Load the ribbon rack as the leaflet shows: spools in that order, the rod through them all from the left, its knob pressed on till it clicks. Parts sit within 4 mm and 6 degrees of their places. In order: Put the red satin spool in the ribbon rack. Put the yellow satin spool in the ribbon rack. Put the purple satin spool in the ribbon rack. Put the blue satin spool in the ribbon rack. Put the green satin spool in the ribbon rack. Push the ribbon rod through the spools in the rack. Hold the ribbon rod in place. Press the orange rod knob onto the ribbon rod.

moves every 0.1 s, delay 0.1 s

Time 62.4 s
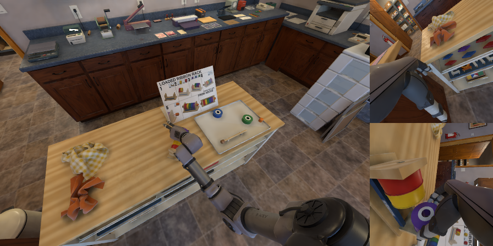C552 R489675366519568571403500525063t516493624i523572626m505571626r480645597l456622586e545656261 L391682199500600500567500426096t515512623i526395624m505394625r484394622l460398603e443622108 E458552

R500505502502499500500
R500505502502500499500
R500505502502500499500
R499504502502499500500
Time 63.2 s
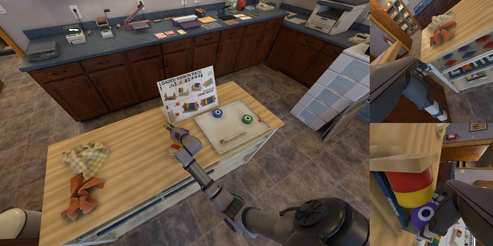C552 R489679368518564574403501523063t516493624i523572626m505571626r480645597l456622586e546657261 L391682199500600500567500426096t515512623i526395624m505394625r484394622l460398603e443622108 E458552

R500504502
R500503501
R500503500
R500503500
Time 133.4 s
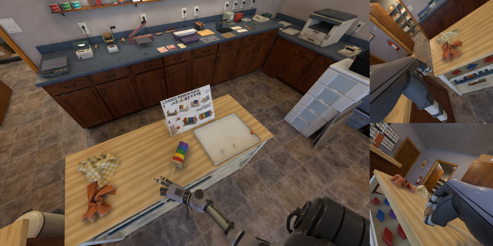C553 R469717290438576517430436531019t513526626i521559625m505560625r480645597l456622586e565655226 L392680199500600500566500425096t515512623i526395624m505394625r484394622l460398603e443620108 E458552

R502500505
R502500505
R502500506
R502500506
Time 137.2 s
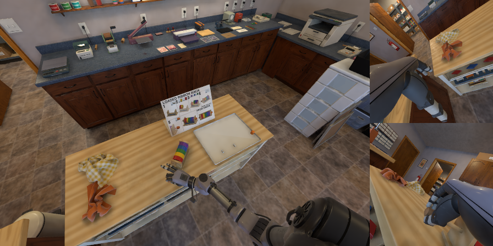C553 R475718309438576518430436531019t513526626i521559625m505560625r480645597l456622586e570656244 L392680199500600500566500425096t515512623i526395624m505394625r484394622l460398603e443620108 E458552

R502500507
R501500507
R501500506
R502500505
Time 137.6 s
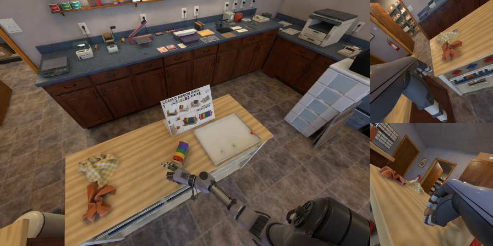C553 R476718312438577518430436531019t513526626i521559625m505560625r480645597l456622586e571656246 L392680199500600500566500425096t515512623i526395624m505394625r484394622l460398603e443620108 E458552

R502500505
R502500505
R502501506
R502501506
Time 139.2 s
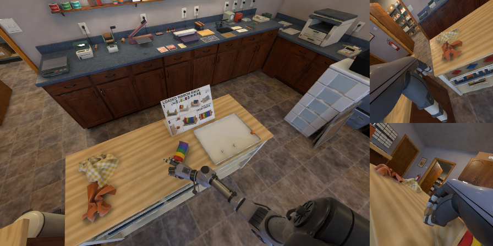C553 R479718319438576518430436531019t513526626i521559625m505560625r480645597l456622586e572656252 L392680199500600500566500425096t515512623i526395624m505394625r484394622l460398603e443620108 E458552

R503501506
R503500506
R500500499
hold
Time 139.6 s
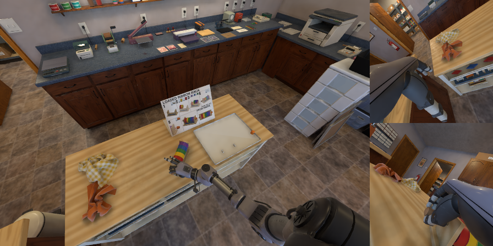C553 R480718321438576519430436530019t513526626i521559625m505560625r480645597l456622586e572655254 L392680199500600500566500425096t515512623i526395624m505394625r484394622l460398603e443620108 E458552

hold
R499501499
hold
hold
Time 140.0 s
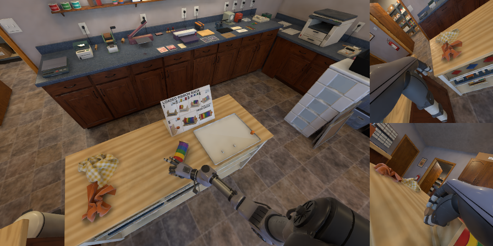C552 R479718320438576519430436530019t513526626i521559625m505560625r480645597l456622586e572656253 L392680199500600500566500425096t515512623i526395624m505394625r484394622l460398603e443620108 E458552

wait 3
R501500501
R502500503
R503500505
R503500507
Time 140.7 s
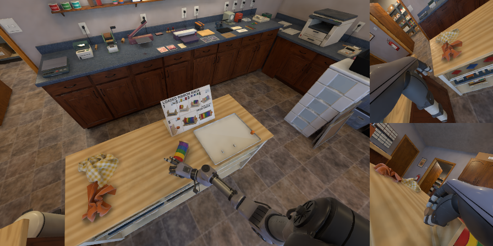C553 R479718320438576519430436530019t513526626i521559625m505560625r480645597l456622586e572655254 L392680199500600500566500425096t515512623i526395624m505394625r484394622l460398603e443620108 E458552

R503500507
R503500506
R502500505
R502500505
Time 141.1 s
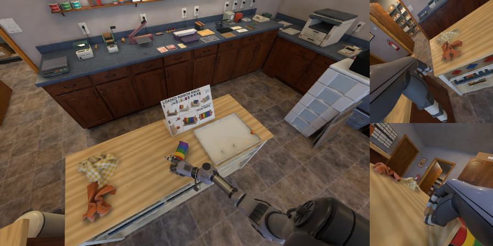C553 R480718322438576519430436530019t513526626i521559625m505560625r480645597l456622586e573655256 L392680199500600500566500425096t515512623i526395624m505394625r484394622l460398603e443620108 E458552

R503500505
R503500506
R502500506
R502500506
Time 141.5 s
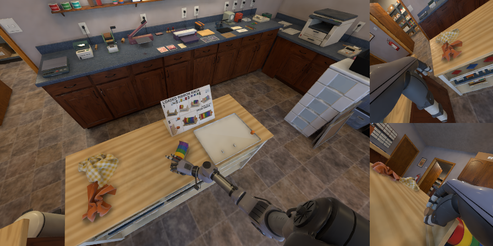C553 R481718325438576519430436530019t513526626i521559625m505560625r480645597l456622586e573655258 L392680199500600500566500425096t515512623i526395624m505394625r484394622l460398603e443620108 E458552

R502500506
R502500506
R503500506
R503500506
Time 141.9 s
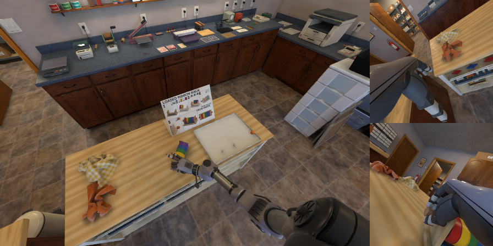C553 R482718327438576519430436530019t513525626i521559625m505560625r480645597l456622586e573654260 L392680199500600500566500425096t515512623i526395624m505394625r484394622l460398603e443620108 E458552

R503500506
hold
hold
hold
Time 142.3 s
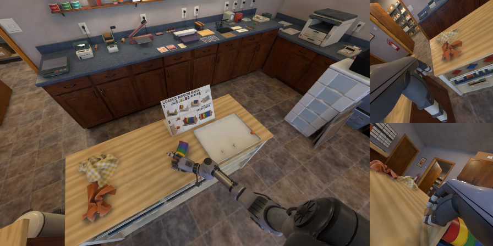C553 R483718329438576519430436530019t513526626i521559625m505560625r480645597l456622586e573654261 L392680199500600500566500425096t515512623i526395624m505394625r484394622l460398603e443620108 E458552

Rt502489499i501506500m500506499
Rt506481499
Rt508478499m500506499
Rt502481498i501506500m500507500
Rt497498499i501507500m500509501
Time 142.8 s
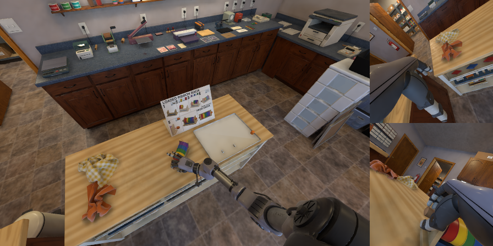C552 R483718329438576519430436530036t517513626i522563625m505564624r480645597l456622586e573654261 L392680199500600500566500425096t515512623i526395624m505394625r484394622l460398603e443620108 E458552

Rt495506499i501508500m500509501
Rt497510500i501507500m500505501
hold
Rt500504500
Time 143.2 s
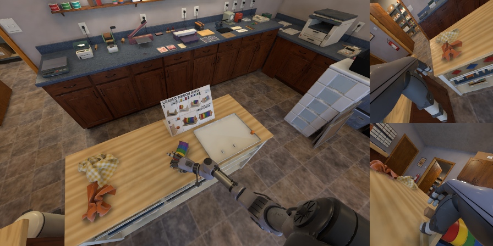C553 R483718329438576519430436530050t515509624i523573625m505575625r480645597l456622586e573654261 L392680199500600500566500425096t515512623i526395624m505394625r484394622l460398603e443620108 E458552

hold
hold
hold
R502496498
R505492495
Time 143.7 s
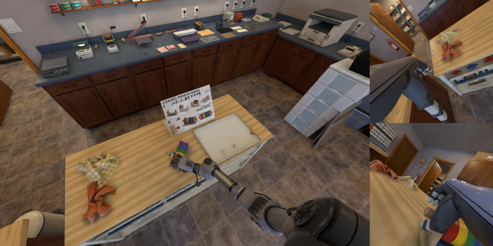C553 R483718329438576519430436530047t515513624i523575625m505575625r480645597l456622586e573654261 L392680199500600500566500425096t515512623i526395624m505394625r484394622l460398603e443620108 E458552

R509487492499500499500
R511482489499500498500
R510477489499500497500
R508474490499500496500
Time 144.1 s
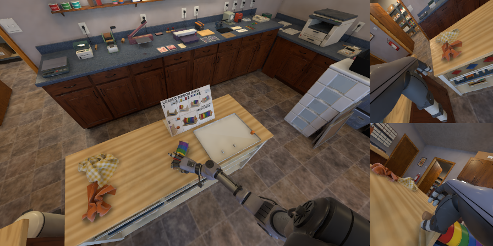C553 R486714326439577518429437530047t515513624i523575625m505575625r480645597l456622586e579654256 L392680199500600500566500425096t515512623i526395624m505394625r484394622l460398603e443620108 E458552

R506472490498502494500
R505472491497505493500
R503471492496508491500
R501471493496509490500
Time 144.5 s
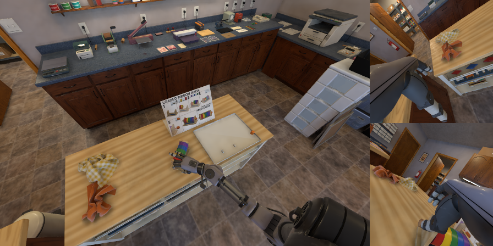C552 R490701321447583517424444535047t515513624i523575625m505575625r480645597l456622586e583654245 L392680199500600500566500425096t515512623i526395624m505394625r484394622l460398603e443620108 E458552

R501471494496510490500
R502474495496509491500
R502482495497507493500
R502489496498505495500
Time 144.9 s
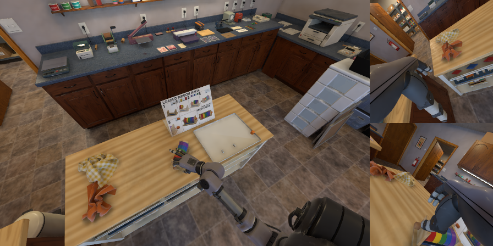C553 R491688318461591517423458548047t515513624i523575625m505575625r480645597l456622586e575655233 L392680199500600500566500425096t515512623i526395624m505394625r484394622l460398603e443620108 E458552

R501495498
hold
hold
B503499496
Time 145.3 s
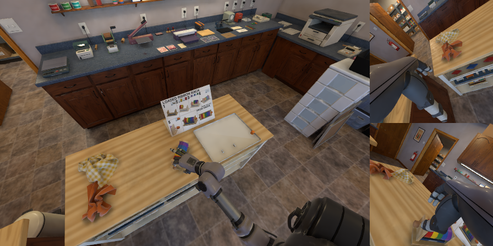C553 R492685317466592517424462553047t515513624i523575625m505575625r480645597l456622586e571655230 L392680199500600500566500425096t515512623i526395624m505394625r484394622l460398603e443620108 E458552

B511497485
B523494470
B534491455
B543488444
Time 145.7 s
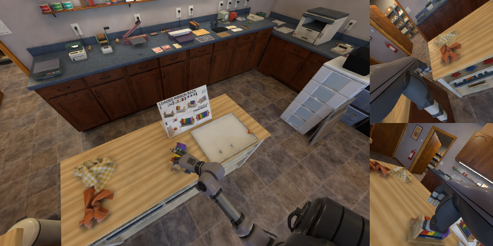C552 R493686321466592518424462554047t515513624i523575625m505575625r480645597l456622586e571655233 L391680204500600500565500424096t515512623i526395624m505394625r484394622l460398603e442620112 E458552

B548486437
B551484433
B552484431
B548485437
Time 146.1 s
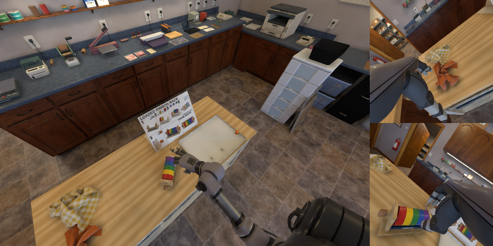C552 R493685323466592518425462554047t515513624i523575625m505575625r480645597l456622586e570654235 L390679207500600500565500424096t515512623i526395624m505394625r484394622l460398603e440619115 E458552

B542487443
B534490455
B523494469
B511497485
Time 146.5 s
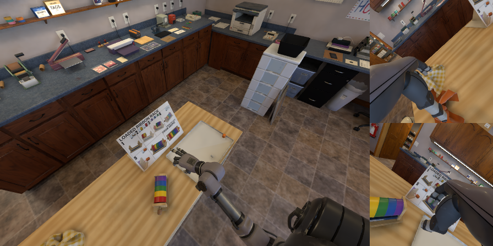C552 R495684319466592518424462553047t515513624i523575625m505575625r480645597l456622586e573653231 L393678202500600500566500425096t515512623i526395624m505394625r484394622l460398603e445619110 E458552

hold
hold
hold
hold
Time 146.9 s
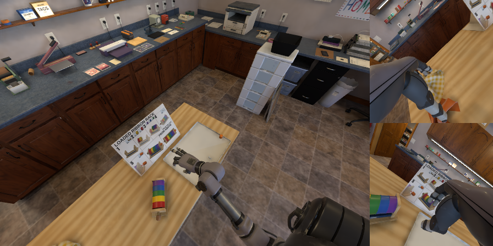C552 R493685317466592517423462552047t515513624i523575625m505575625r480645597l456622586e573654230 L394679199500600500567500426096t515512623i526395624m505394625r484394622l460398603e446619108 E458552

hold
hold
R503499504501501499500t500505500i500501500m500501500r501491509l501495505 L504500503501501501500t500499500i500501500m500501500r500501500
R507498509501501497500t500503500i500503500m500503500r506435525l508463523 L508500506503502501500t500496501i500504501m500504500r500504500l501503502
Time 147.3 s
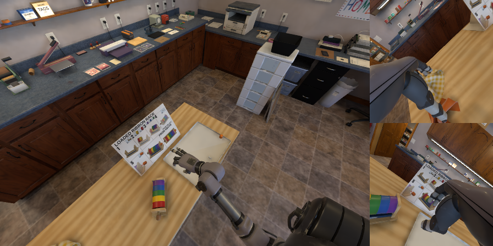C552 R493685317466592517423462552047t515513624i523575625m505575625r480645597l456622586e573654230 L394679199500600500567500426096t515512623i526395624m505394625r484394622l460398603e446619108 E458552

R516498515502502495500t500502500l508463522 L516501511505503502500t500496501i500505501m500505500r500505500
R522498520504503493500l506472513 L522501514507505503500t500494501i499507501m500505500r500505500l501503502
R526497524505504492500r501485499l502489503 L524500516509506503500t500493501m500505500r500505500l501503501
R525496525504504492500l502493501 L523499516509506503500t500494500i500504500m500505500r500505500l501503502
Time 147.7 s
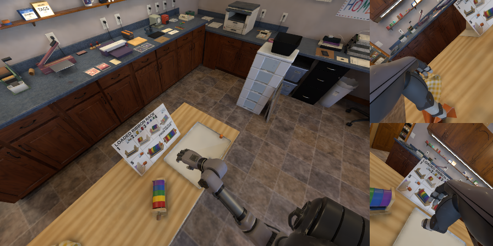C552 R500684324473594521423466553047t515516624i523578625m505578625r486583622l464586608e578654236 L400679204497600507563507423093t515507624i525401626m505399625r484399622l461401605e455626109 E458552

R524495524504504492500 L525499516509506503500t500496500i500503500m500505500r500505500l501504502
R526495525505504491500 L528500517509506503500t500496500i500503500m500505500r500505500l501505502
R526496525504504491500 L526501516509506503500t500495500i500503500m500505500r500505500l501503501
R526497526504504492500 L525500517509506503500i500503500m500505500r500505500l501504501
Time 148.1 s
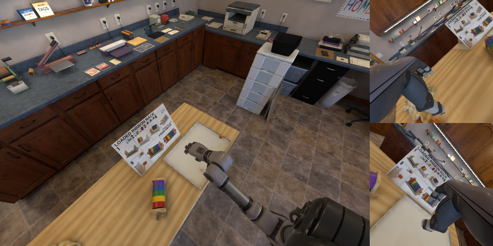C552 R510683334485595528422471556047t515516624i523578625m505578625r486578621l465579609e587653245 L410679210494598520556520419081t515501624i525405626m505404625r485404622l462406607e472634113 E458552

R525497526505504492500 L524499517509506503500t500496500i500503500m500505500r500505500l501503501
R526497527505505491500 L526500516509506503500t500496500i500503500m500505500r500505500l501506501
R525496527505505491500 L526500515509506503500t500496500i500503500m500505500r500505500l502507501
R524496525504504491500 L525500515509506503500t500496500i500503500m500505500r500505500
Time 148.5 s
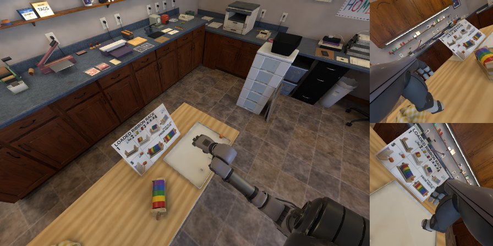C552 R524681347501594535423478559047t515516624i523578625m505578625r486578621l465579609e595649256 L422679219491593535546535418070t515495625i524410626m505411625r485412622l463412609e489639120 E458552

R524496523504504492500 L525501516509506503500t500496500i500503500m500505500r500505500l501504500
R525496523505504492500 L525502517509506503500t500496500i500503500m500505500r500505500l501504500
R524498523505504491500 L524503517509507503500t500496500i500503500m500505500r500505500l501504500
R523501523504504491500 L523504515509507503500t499496500i500503500m500505500r500505500l501504500
